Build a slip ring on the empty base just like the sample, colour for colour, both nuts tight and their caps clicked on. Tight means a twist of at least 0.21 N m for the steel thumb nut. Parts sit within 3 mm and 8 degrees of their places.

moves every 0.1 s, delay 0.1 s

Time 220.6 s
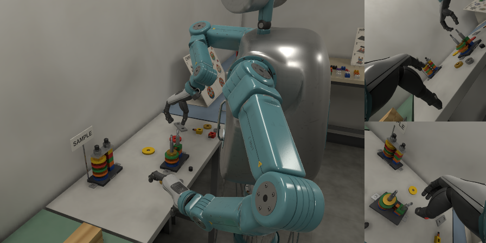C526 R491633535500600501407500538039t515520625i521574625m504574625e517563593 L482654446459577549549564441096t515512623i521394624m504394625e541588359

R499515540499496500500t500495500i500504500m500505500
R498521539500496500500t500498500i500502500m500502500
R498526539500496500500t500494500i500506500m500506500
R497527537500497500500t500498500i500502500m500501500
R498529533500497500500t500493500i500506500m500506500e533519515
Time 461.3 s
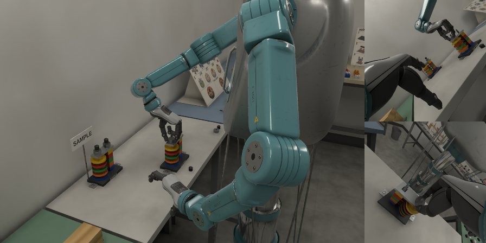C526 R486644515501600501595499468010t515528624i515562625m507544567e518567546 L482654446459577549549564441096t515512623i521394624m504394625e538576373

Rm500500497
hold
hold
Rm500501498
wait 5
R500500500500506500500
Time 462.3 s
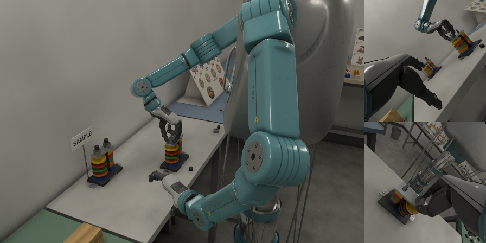C526 R486644515501600501595499468011t515528624i515562625m507545562e518567546 L482654446459577549549564441096t515512623i521394624m504394625e538576373

R500500500500520500500
R500500500500531500500
R500500501499535500500
R500500501499535500500
R501500501500535500500t506512497i501490497
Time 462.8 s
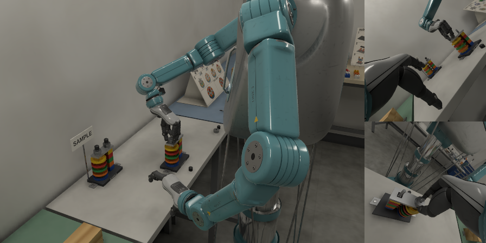C526 R486644515501600500572500431009t511529624i516561625m507545562e523571556 L482654446459577549549564441096t515512623i521394624m504394625e538576373

R500500501500535500500
R501501503500535499500
R502501503499535499500t506511497i501491497
R501501502499535500500
R500501501500536500500
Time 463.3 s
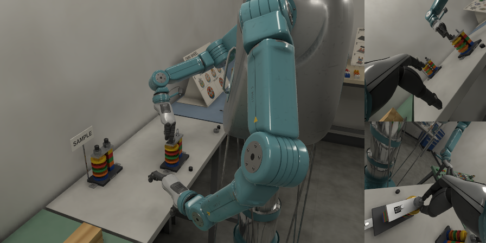C526 R484644514501600499519499402004t507533622i516558624m507545562e535577570 L482654446459577549549564441096t515512623i521394624m504394625e538576373

R500500501500536499500
R502500501499533499500t508507499i501493498
R503500500499521500500
hold
Rt508506499i501494498
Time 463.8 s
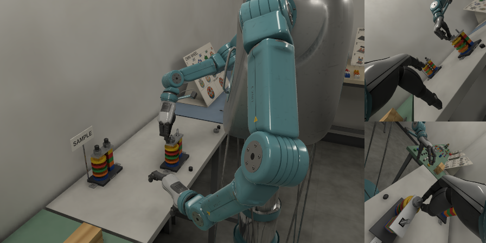C526 R483644515500600499469499405000t508537622i517554623m507545562e547582577 L482654446459577549549564441096t515512623i521394624m504394625e537576374

hold
Re511513487
Rt508503500i501497499m500500502
Rt507495502i500506501m499499505
Rt507488502i499515502m499499510
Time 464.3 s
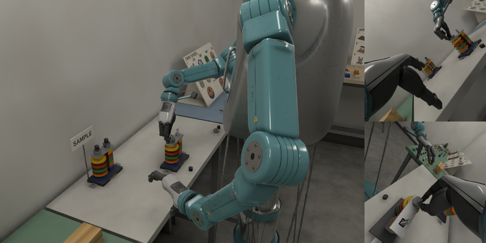C526 R483644515500600499468499405000t508537622i517554624m507545563e549585574 L482654446459577549549564441096t515512623i521394624m504394625e538576374

Rt507486502i498516502m500499506
Rt508488501
Rt507492501i499505500m500500502
Rt506496500
Rt501501500m500500503
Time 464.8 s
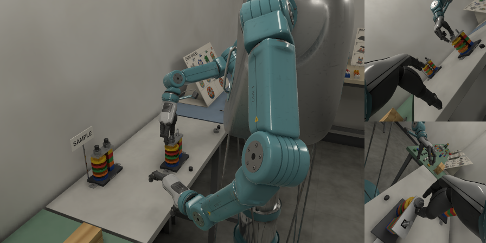C526 R484644515500600499469499405022t516520624i515571626m507543571e550585574 L482654446459577549549564441096t515512623i521394624m504394625e538576374

Rt498503500
Rm500500502
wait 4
Rt500501500
hold
hold
R501500500500503500500t500499500i500502500
R502500501500505500500
R503500502500508500500
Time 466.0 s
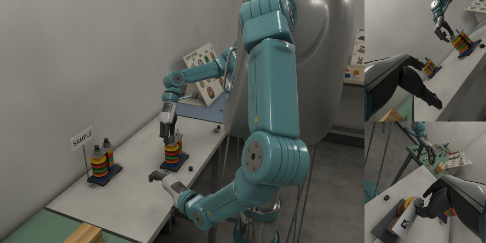C526 R484644515501600499468499405022t515521625i515572625m507543574e550585574 L482654446459577549549564441096t515512623i521394624m504394625e538576374

R504500502501511500500
R503500502501513500500
R503500501500514500500
R501500501500514500500
R501500501501514500500
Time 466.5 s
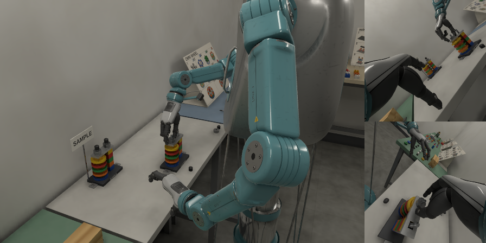C526 R486644515501600499449500414023t515520625i515573625m506543574e556587575 L482654446459577549549564441096t515512623i521394624m504394625e538576374

R501500501501512500500
R501500501500510501500
R501499501500508501500
R501500501501506500500
hold
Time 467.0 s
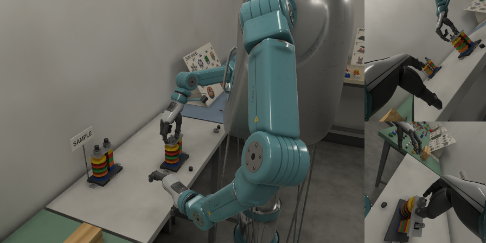C526 R486644516500600500433500426023t515520625i515573625m506543574e562590573 L482654446459577549549564441096t515512623i521394624m504394625e538576374

hold
hold
Rt500506500i500495500
hold
Rt500506500i500495500
Rt500505500i500495500
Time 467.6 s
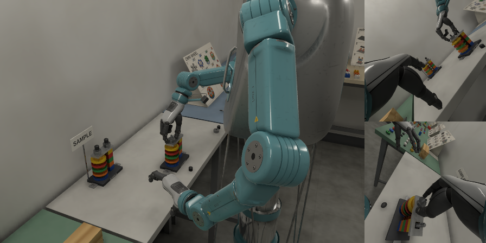C526 R486644516500600501431501428018t515524625i515570626m506543574e562590573 L482654446459577549549564441096t515512623i521394624m504394625e538576374

Rt500505500i500495500
Rt500505500i500494500
Rt501506498i501493498
Rt502520493i503480493m500500497
Rt504533486i506468485
Rt504537483i507465482m500500497
Ri507464482m500500497
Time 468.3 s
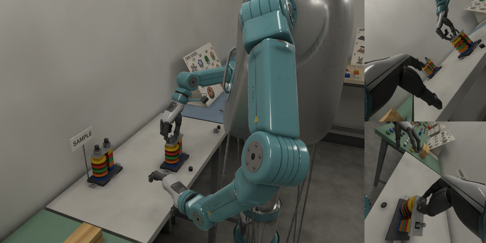C526 R486644516500600501431501428010t515530624i515564625m507543573e562590573 L482654446459577549549564441096t515512623i521394624m504394625e538576374

Rm500500497
Rm500500497
Rm500500497
hold
Rm500500497
hold
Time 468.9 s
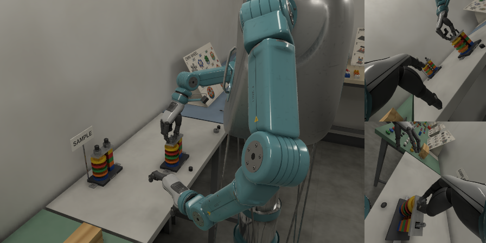C526 R486644516500600501431501428009t515530624i515564625m507544567e562590573 L482654446459577549549564441096t515512623i521394624m504394625e538576374

Rm500500497
hold
hold
R500500500500502500500m500501499
R500500500500505500500
R500500499500506500500
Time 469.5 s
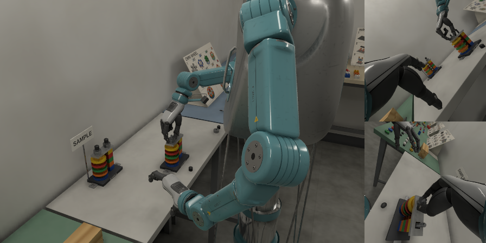C526 R486644516500600501429501429009t515530624i516564625m507544563e562591572 L482654446459577549549564441096t515512623i521394624m504394625e538576374

R500500499500506500500
R500500499500506500500
R500500499500506500500
R500500500500506500500
R500500500500506500500
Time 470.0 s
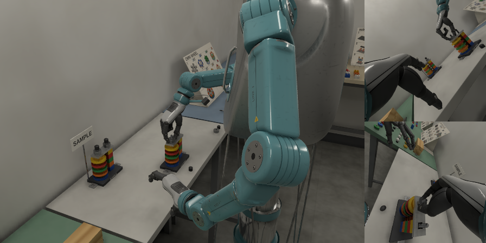C526 R486644516500600500422501438009t513530624i516564625m507545563e565592570 L482654446459577549549564441096t515512623i521394624m504394625e538576374

R500499500500506500500
R499499500500506500500t508536483
R499499500500506500500
R499499500500506500500
R499499500500506500500t510536483
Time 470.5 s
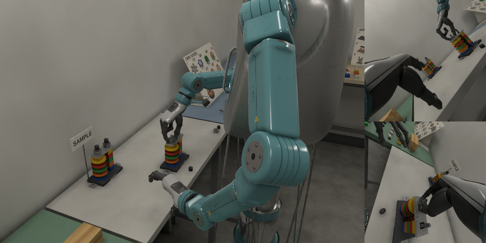C526 R486644516501600500416501446009t511530624i516564625m507545563e567594568 L482654446459577549549564441096t515512623i521394624m504394625e538576374

R499499500500506501500
R499499500500507501500
R499499500501506500500t512537483i506466483
R499499500501505500500
hold
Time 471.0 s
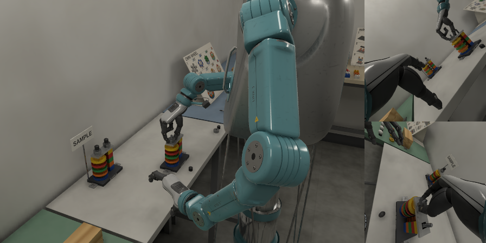C526 R486644516500600500411501455009t510530624i516563625m507545563e569595564 L482654446459577549549564441096t515512623i521394624m504394625e538576374

R499499501500503500500t514538482
R499499501500503500500
R499499501500503500500
hold
R499499501500502500500t515538482i506467484
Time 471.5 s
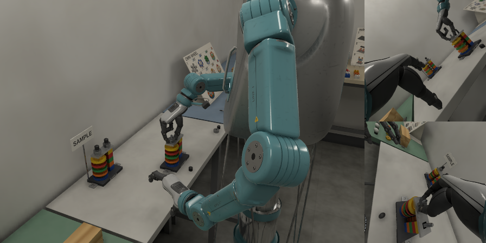C526 R486644516501600500409501459009t510530624i516563625m507545563e570596563 L482654446459577549549564441096t515512623i521394624m504394625e538576374

R499499501500503500500
R499499501500503500500
R499499500500503500500
R500499500500503500500
R500499500500503500500
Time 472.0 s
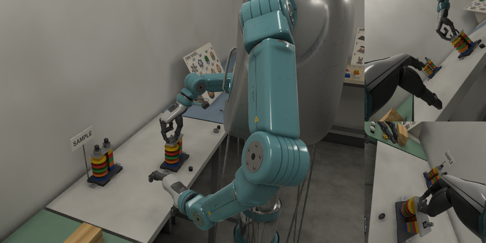C526 R486644516501600500407501462009t511530624i517563625m507545563e570596562 L482654446459577549549564441096t515512623i521394624m504394625e538576374

R500499500500504500500t515538482
R500499500500506500500
R500499500500507500500
R500499500500507500500
R500500500501507500500
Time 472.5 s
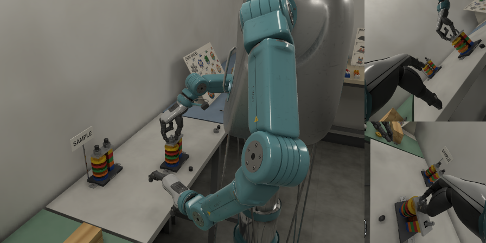C526 R486644516501600500405501470010t513530624i516563625m507545563e572597560 L482654446459577549549564441096t515512623i521394624m504394625e538576374

R500500500501507500500
R501500500500506500500t515538481
R501500500500506500500
R501500500500507500500
R501499499500507500500e501501497
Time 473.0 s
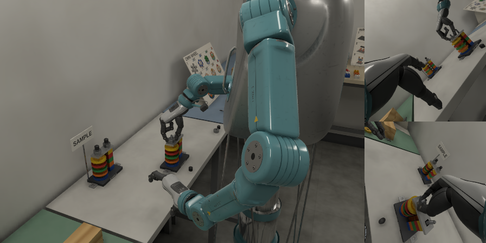C526 R486644516501600500402501480010t514530624i516564625m507545563e574598556 L482654446459577549549564441096t515512623i521394624m504394625e538576374

R501499499500505500500
R500500499500503500500
R500500499500503500500
R500499498500503500500e499500500
R500499498500503500500
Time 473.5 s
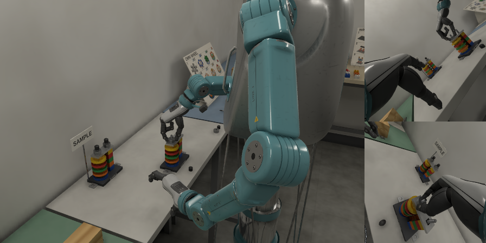C526 R486644516500600500401500487010t517530624i516564625m507545563e574598555 L482654446459577549549564441096t515512623i521394624m504394625e538576374

R500499498500503500500
R500499498500504500500e499500499
R500499498500506500500e498500501
R500500499500507500500
R500500499500506500500e498500499
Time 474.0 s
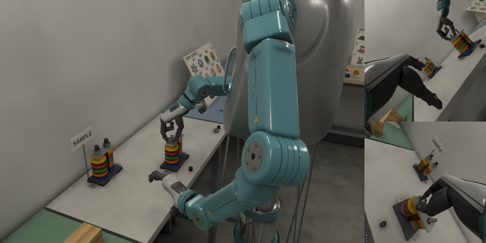C526 R486644516500600501400501492010t517530624i516564625m507545563e573598555 L482654446459577549549564441096t515512623i521394624m504394625e538576373

R500500500500500500500e500500501
hold
R500500499500499500500
Rt508537482
hold
hold
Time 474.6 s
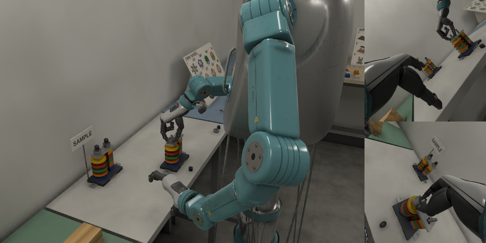C526 R486644516500600501400500493010t518530624i516564625m507545563e573598555 L482654446459577549549564441096t515512623i521394624m504394625e538576373

R500500499500502500500
R500500500500503500500
R500500500500504500500
R500500500500504500500
R500500499500505500500
R500500499500505500500
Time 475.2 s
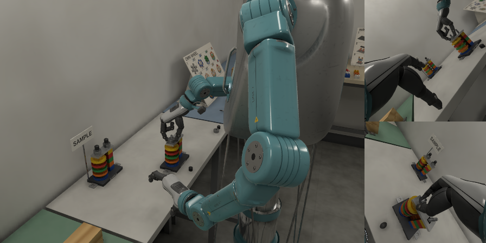C526 R486644516500600501400500497010t518530624i516564625m507545563e573598554 L482654446459577549549564441096t515512623i521394624m504394625e538576373

R500500500500505500500
R500500500500504500500e498500500
R499500500500504500500
hold
R500500500e498499501
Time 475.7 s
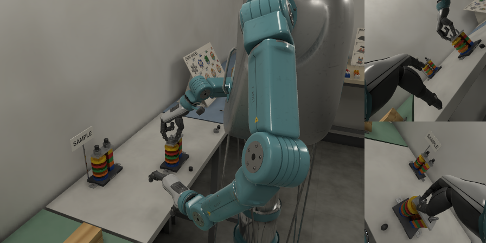C526 R486644516500600500400500503010t516530624i516564625m507545563e573599553 L482654446459577549549564441096t515512623i521394624m504394625e538576373

R500500500500502500500
R500500500500503500500
Re498500500
R500499500500502500500
R500499500500502500500
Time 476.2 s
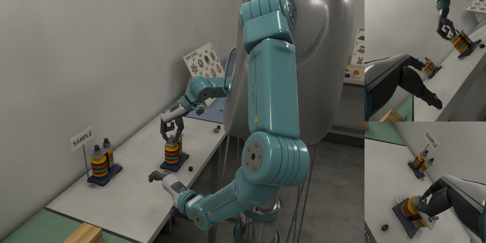C526 R486644516500600500400500506010t516530624i516564625m507545563e573598554 L482654446459577549549564441096t515512623i521394624m504394625e538576373

hold
R500500499500502500500
R499500499500503500500
hold
R500499500500503500500
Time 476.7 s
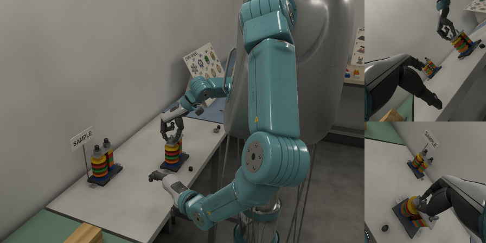C526 R486644516500600500400500508010t516530624i516564625m507545563e573598553 L482654446459577549549564441096t515512623i521394624m504394625e538576373

R500500500500504500500
hold
R500500500500503500500
hold
hold
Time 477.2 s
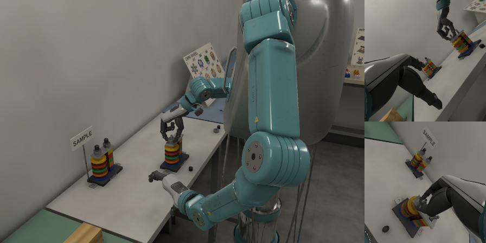C526 R486644516500600500401500512010t515530624i516564625m507545563e573599552 L482654446459577549549564441096t515512623i521394624m504394625e538576373

R500500500500502500500
R500500499500503500500
hold
hold
R500500500
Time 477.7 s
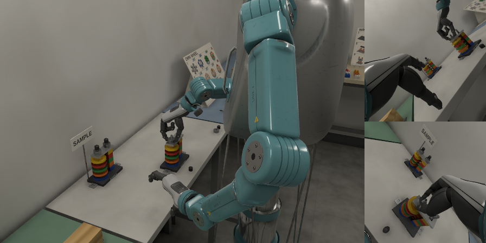C526 R486644516500600500401500514010t515530624i516564625m507545563e573599551 L482654446459577549549564441096t515512623i521394624m504394625e538576373

Rt506520493i502481493
Rt500499500i500499500
Ri500501500
Rt501499500i501501500
Rt501499500i500502500
Rt501498500i500502500
Rt501491500i500509500m500499504
Ri499509500m500498507
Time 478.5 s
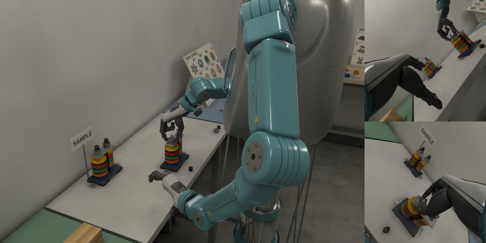C526 R486644516500600500401500515015t515526624i516568626m507545563e573599551 L482654446459577549549564441096t515512623i521394624m504394625e538576373

Rt500494500i499505500m500498507
Rm499500506
Rm499501504
Rt500501500m500501503
Rt500501500
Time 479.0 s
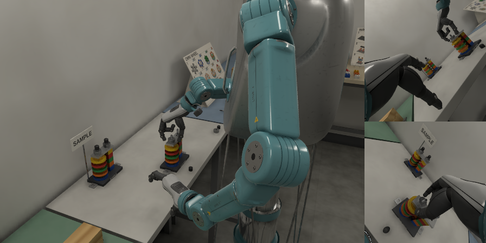C526 R486644516500600500401500515026t515519624i515575626m506543572e573599551 L482654446459577549549564441096t515512623i521394624m504394625e538576373

hold
Rm500500501
R500499500
R500495500
R500489501
R501482501
R502477503
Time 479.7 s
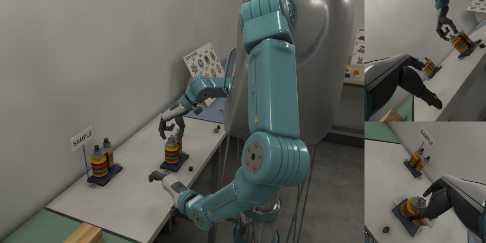C526 R486641516500600500401500515025t515519624i515575626m506543574e573599551 L482654446459577549549564441096t515512623i521394624m504394625e538576373

R508479514501499499500e501497519
R515486527
R520494537500498500500
R522500540499498500500
R523502540500498500500
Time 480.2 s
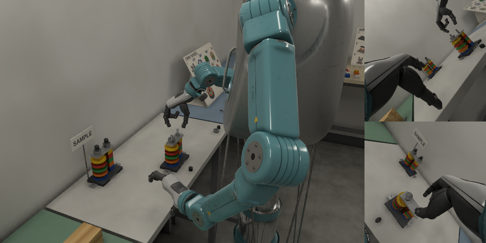C526 R492633526500600501401500513025t515519624i515575626m506543574e577597561 L482654446459577549549564441096t515512623i521394624m504394625e538576373

R524504539500498499500e528484537
R525506538
R525507538500499500500
R526509537
R527511535
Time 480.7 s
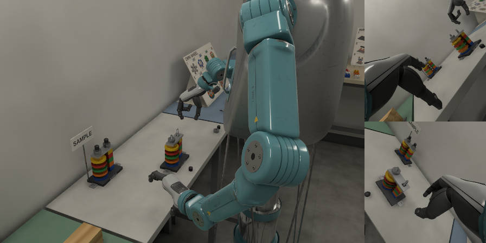C526 R503635544501600500401501510025t515519624i515575626m506543574e593588579 L482654446459577549549564441096t515512623i521394624m504394625e538576373

R527514535
R527515536
R527516535
R528516534
R527516534e515472517
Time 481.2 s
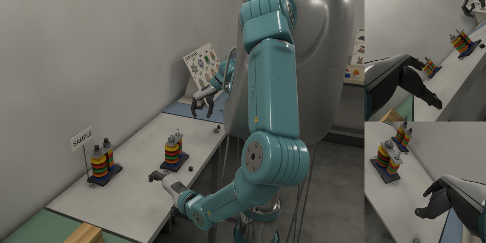C526 R519642565500600500400500510025t515519624i515575626m506543574e607574591 L482654446459577549549564441096t515512623i521394624m504394625e538576373

R526516534
R525518533
R524519530
R520522524
R515525517
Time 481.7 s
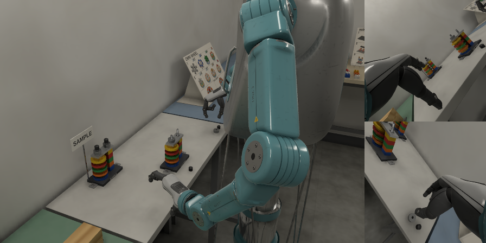C526 R532651582500600500400500510025t515519624i515575626m506543574e614562597 L482654446459577549549564441096t515512623i521394624m504394625e538576373

R508525510
R504522505
R501516502
R501511501
R500506500
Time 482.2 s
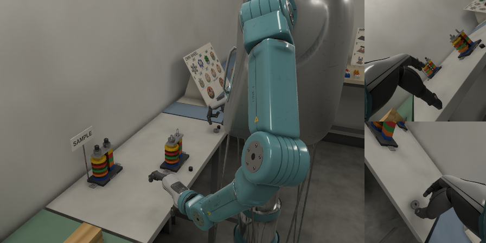C526 R536662587500600500400500510025t515519624i515575626m506543574e614567594 L482654446459577549549564441096t515512623i521394624m504394625e538576373

hold
hold
hold
R500502500
R500504500
R499507500
